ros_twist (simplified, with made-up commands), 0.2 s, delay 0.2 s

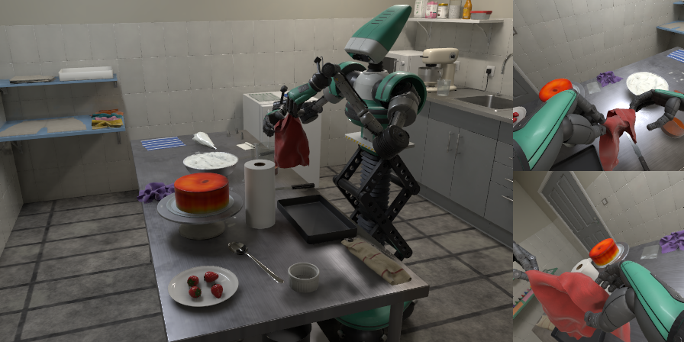R 448 -15 1128, -8 94 -32, 100 8 0, 50, tips 15 14 124, 21 80 125, 4 79 125, -13 80 122, -27 81 109. L 441 112 1223, -7 -47 -88, -99 15 0, 0, tips 14 -42 125, 22 -50 126, 3 -49 126, -13 -47 121, -27 -49 109. Base. Camera 1141 1676 1594, -31 -89 -34, -94 33 -1

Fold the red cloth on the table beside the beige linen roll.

right_twist: {linear: {x: 0.001, y: -0.056, z: -0.033}, angular: {x: 0.18, y: 0.05, z: -0.03}}
right_gripper: {position: 0.051}
right_thumb: {thumb_x: 0.000, thumb_y: 0.000, thumb_z: 0.000}
right_index: {index_x: 0.000, index_y: 0.000, index_z: 0.000}
right_middle: {middle_x: 0.000, middle_y: 0.000, middle_z: 0.000}
right_ring: {ring_x: 0.000, ring_y: 0.000, ring_z: 0.000}
right_little: {little_x: 0.000, little_y: 0.000, little_z: 0.000}
left_twist: {linear: {x: -0.003, y: -0.001, z: 0.036}, angular: {x: 0.17, y: 0.01, z: -0.02}}
left_gripper: {position: 0.000}
left_thumb: {thumb_x: 0.000, thumb_y: 0.000, thumb_z: 0.000}
left_index: {index_x: 0.000, index_y: 0.000, index_z: 0.000}
left_middle: {middle_x: 0.000, middle_y: 0.000, middle_z: 0.000}
left_ring: {ring_x: 0.000, ring_y: 0.000, ring_z: 0.000}
left_little: {little_x: 0.000, little_y: 0.000, little_z: 0.000}
cmd_vel: {linear: {x: 0.000, y: 0.000}, angular: {z: 0.00}}
